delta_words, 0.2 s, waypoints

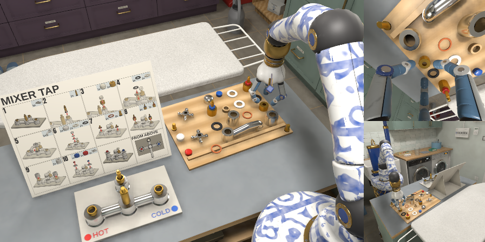R 262 792 836, 0 100 0, -73 0 69, 43, tips 0 -30 147, 25 15 146, -26 15 147. Base. Camera 853, -2 73 68, 100 3 0

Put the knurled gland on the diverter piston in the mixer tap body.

R left 1 down 17 near 1 open 1t500500500i500500500m500500500
